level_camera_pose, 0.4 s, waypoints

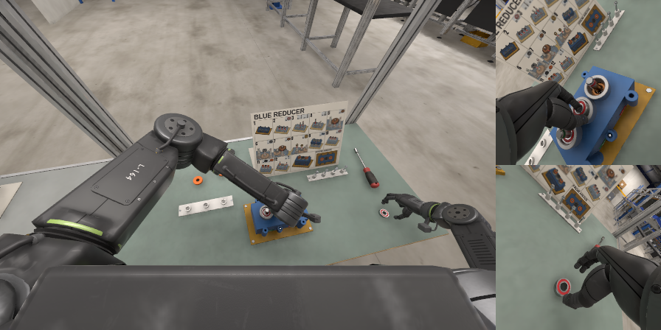R 563 638 219, 0 100 0, -21 0 98, 48, tips 12 8 104, 20 69 106, 5 70 105, -8 33 56, -18 33 50. L 114 571 189, -3 98 -21, -12 -22 -97, 0, tips 13 -32 105, 14 -49 106, 5 -37 58, -8 -34 52, -17 -33 47. Base. Head 0 56. Camera 1550, 0 83 56, 100 0 0
R641660305500600500479500598048t500500500i500500500m500500500r500500500l500500500 L529643297497598479488478403000t500500500i500500500m500500500r500500500l500500500 B500500500 E500500

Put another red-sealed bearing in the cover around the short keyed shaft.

Rl500500499 L529642297498599486483485403000t501487495i502513495m500500496r500500497l500500497 E499500
